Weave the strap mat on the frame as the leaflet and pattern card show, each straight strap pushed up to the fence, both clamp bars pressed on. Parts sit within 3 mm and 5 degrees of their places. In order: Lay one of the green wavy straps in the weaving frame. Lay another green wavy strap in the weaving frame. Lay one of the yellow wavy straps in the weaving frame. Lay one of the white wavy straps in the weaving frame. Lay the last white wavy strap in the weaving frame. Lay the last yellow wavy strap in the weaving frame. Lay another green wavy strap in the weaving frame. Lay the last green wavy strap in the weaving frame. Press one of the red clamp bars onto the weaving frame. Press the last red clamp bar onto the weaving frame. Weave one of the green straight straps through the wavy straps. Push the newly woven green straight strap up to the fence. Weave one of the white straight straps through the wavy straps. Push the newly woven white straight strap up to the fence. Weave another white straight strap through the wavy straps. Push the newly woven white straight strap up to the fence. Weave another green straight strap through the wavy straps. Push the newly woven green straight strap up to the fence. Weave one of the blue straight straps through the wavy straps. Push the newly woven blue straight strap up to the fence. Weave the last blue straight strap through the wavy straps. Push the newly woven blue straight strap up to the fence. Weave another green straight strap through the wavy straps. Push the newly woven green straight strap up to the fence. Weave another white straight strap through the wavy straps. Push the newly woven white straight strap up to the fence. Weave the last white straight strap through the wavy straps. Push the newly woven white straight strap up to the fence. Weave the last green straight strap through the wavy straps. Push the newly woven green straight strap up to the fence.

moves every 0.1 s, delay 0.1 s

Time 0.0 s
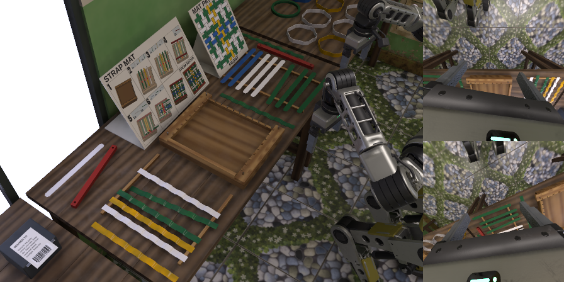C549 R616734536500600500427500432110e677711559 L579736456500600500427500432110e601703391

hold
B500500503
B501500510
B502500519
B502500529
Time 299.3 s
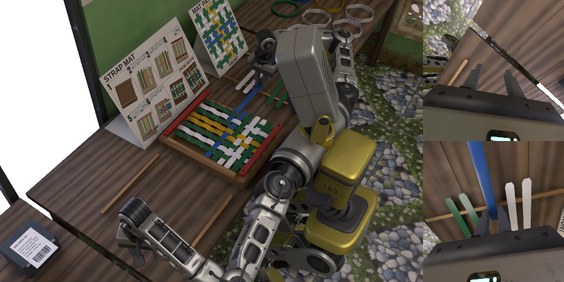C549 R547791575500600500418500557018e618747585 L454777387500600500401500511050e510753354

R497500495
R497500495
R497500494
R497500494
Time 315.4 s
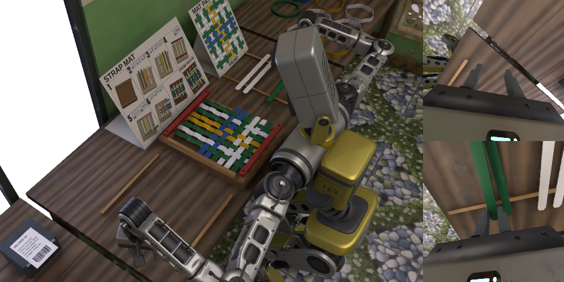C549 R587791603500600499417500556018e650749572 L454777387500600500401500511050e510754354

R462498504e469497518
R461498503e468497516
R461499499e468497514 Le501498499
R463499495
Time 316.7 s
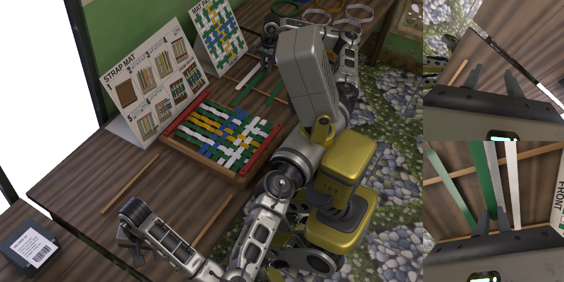C549 R554790596500600499417500556018e624748584 L454777387500600500401500511050e510753354

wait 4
R498501497
R495502495
R494502493
R495502493
R497502495
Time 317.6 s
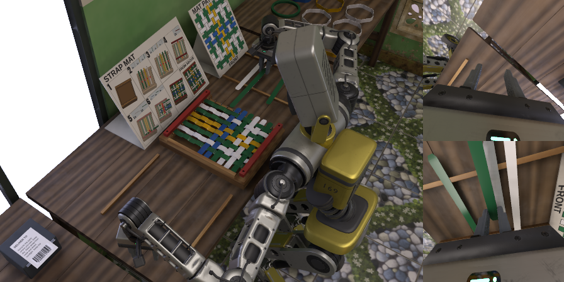C549 R553790594500600499417500556018e623748584 L454777387500600500401500511050e510753354

hold
hold
hold
R500500500
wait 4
R499500499
R498500497
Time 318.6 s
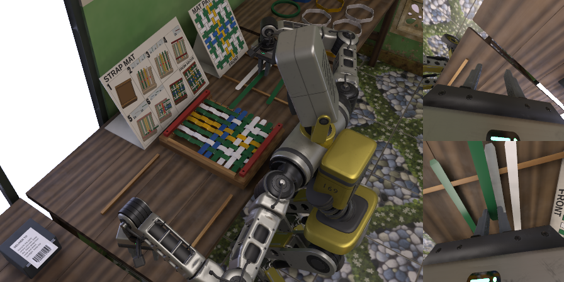C549 R552791593500600499417500556018e623748584 L454777387500600500401500511050e510753354

R497500496
R497500495
R497500495
R497500495
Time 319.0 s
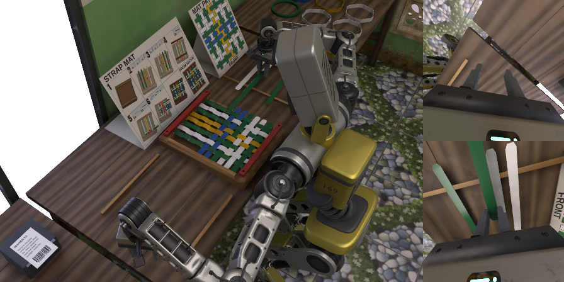C549 R551791591500600499417500556018e622748584 L454777387500600500401500511050e510753354

R496500495
R496500495
R497500495
R497500496
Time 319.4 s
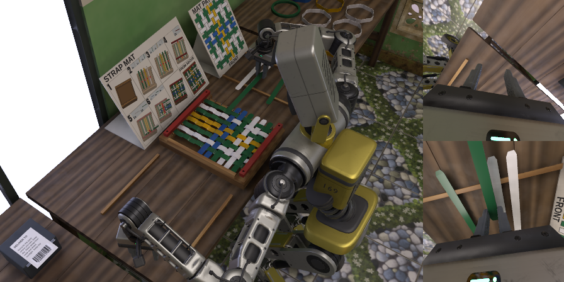C549 R549791589500600499417500556018e621748585 L454777387500600500401500511050e510753354

R497501496
R497501496
R497500495
R497500495
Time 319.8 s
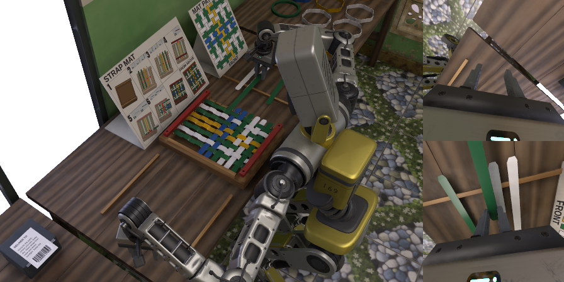C549 R548791587500600499417500556018e620748585 L454777387500600500401500511050e510753354

R497500495
R497500496
R497500496
R497500496
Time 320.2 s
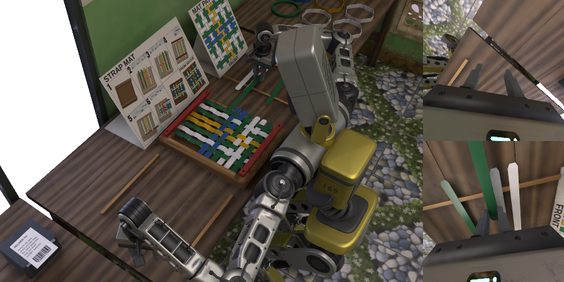C549 R547791585500600499417500556018e618748585 L454777387500600500401500511050e510753354

R497500495
R497500495
R497500496
R497500496
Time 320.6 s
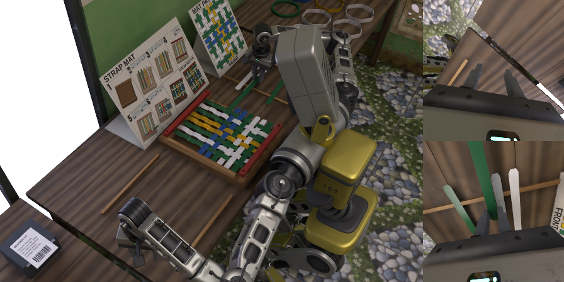C549 R546791583500600499417500556018e617749585 L454777387500600500401500511050e510753354

R497500495
R497500495
R497500495e497496500 Le499500500
R497500495
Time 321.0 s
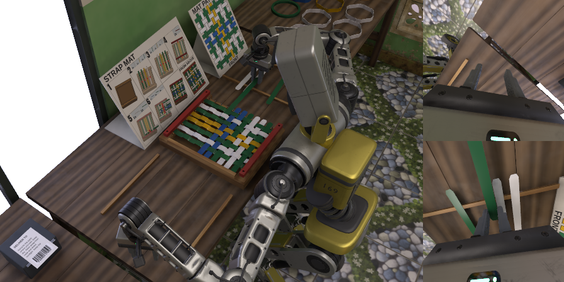C549 R544791581500600499417500556018e615749586 L454777387500600500401500511050e510753354

R497500495
R496500495
R496500495
R497500495
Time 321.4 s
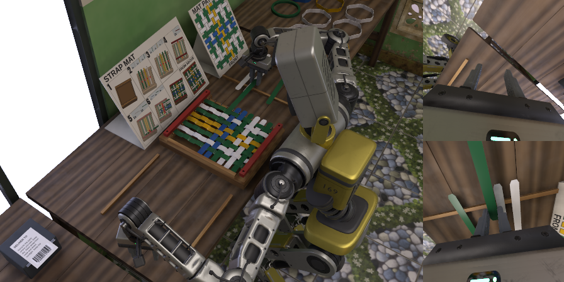C549 R542791579500600499417500556018e614748586 L454777387500600500401500511050e510753354

R497500496
R497500496
R497500495
R497500495
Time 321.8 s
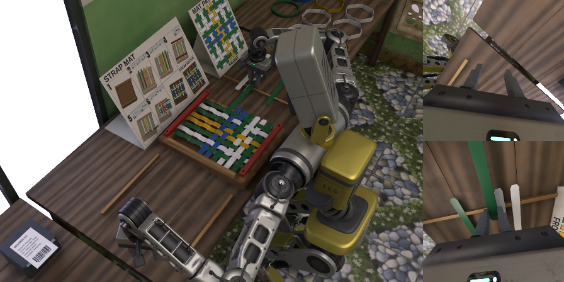C549 R541791577500600499417500556018e612748586 L454777387500600500401500511050e510753354

R497500495
R497500495
R497500496
R496500496
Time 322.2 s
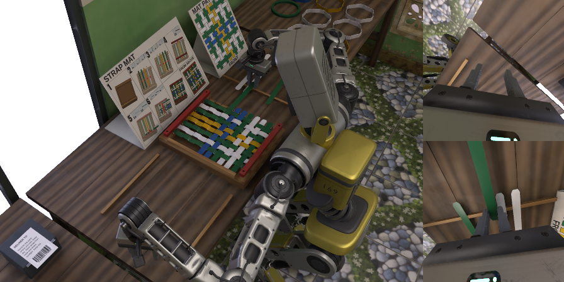C549 R540791575500600499417500556018e611748586 L454777387500600500401500511050e510753354

R496500495
R497500495
R497500495
R497500495
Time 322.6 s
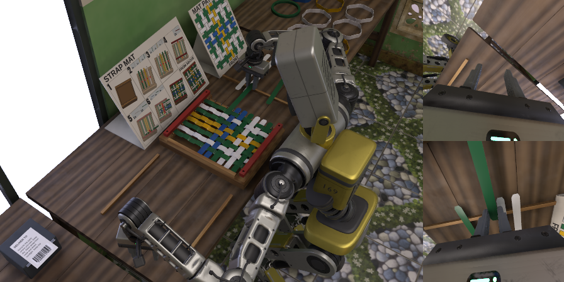C549 R538791573500600499417500556018e609748586 L454777387500600500401500511050e510753354

R496500495
R496500496
R497500496
R497500495
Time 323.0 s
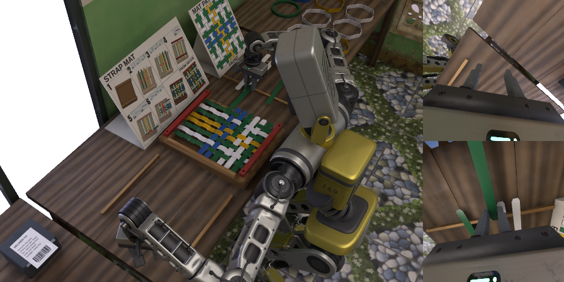C549 R537791571500600499417500556018e607748586 L454777387500600500401500511050e510753354

R497500495
R497500496
R497500496
R496501495
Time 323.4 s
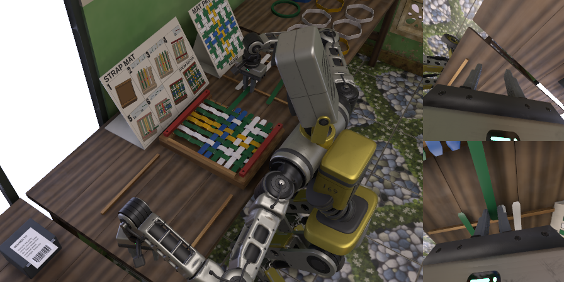C549 R536791569500600499417500556018e605748586 L454777387500600500401500511050e510753354

R497501495
R497500495
R497500495
R497500495
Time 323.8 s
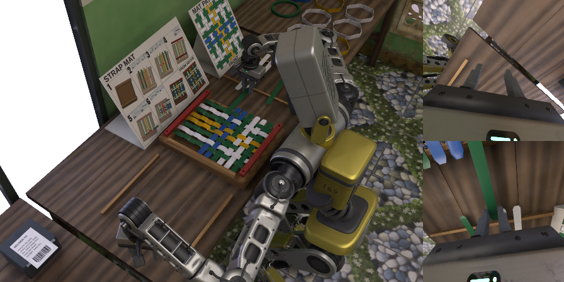C549 R534792567500600499417500556018e603748586 L454777387500600500401500511050e510753354

R497500495
R496500495
R496500495
R496500496
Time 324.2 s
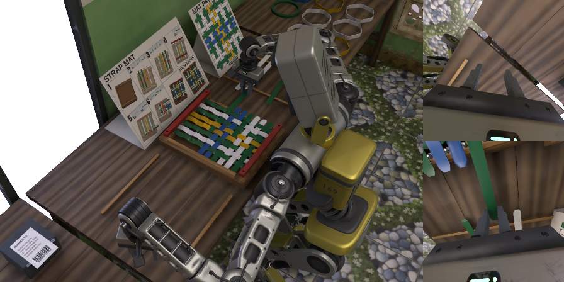C549 R533792565500600499417500556018e601748586 L454777387500600500401500511050e510753354

R497500495
R497500495
R497500495
R496500495
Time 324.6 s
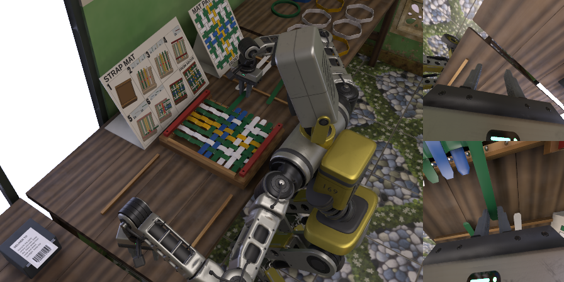C549 R531792562500600499417500556018e599748586 L454777387500600500401500511050e510753354

R497500495
R497500496
R497500496
R497500496
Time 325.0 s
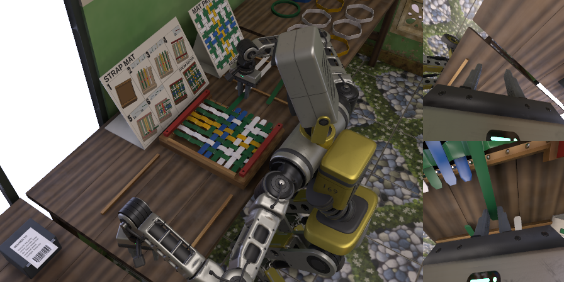C549 R530792560500600499417500556018e597748586 L454777387500600500401500511050e510753354

R498500495
R498500495
R497500495
R497500496
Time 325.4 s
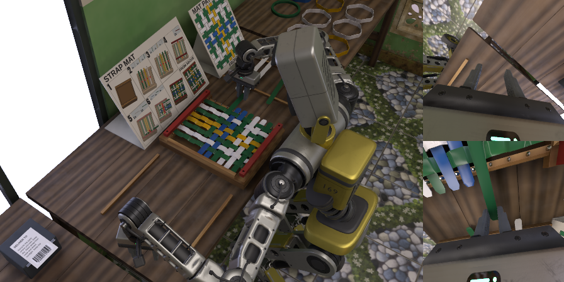C549 R529792558500600499417500556018e596748585 L454777387500600500401500511050e510753354

R497500496
R497500495
R497500495
R497500495
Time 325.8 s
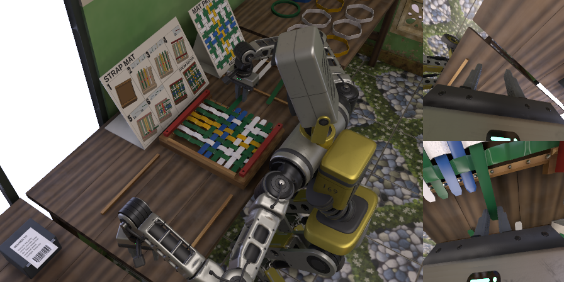C549 R528792556500600499417500556018e593748585 L454777387500600500401500511050e510753354

R497500495
R497500495
R497500495500499500500
R497500495
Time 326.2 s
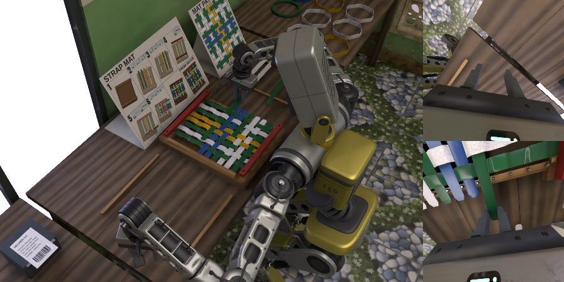C549 R526792554500600499417500556018e591747585 L454777387500600500401500511050e510753354

R497500495
R497500495
R497500495
R497500495
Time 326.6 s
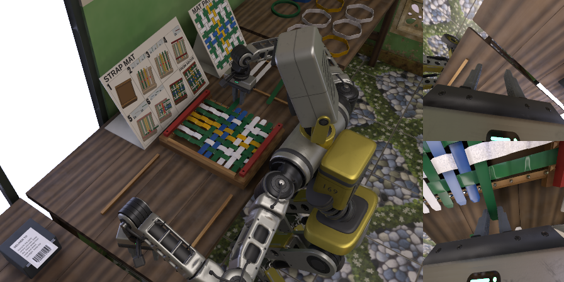C549 R525792552500600499417500556018e589747584 L454777387500600500401500511050e510753354

R497500495
R497500495
R497500495
R497500496
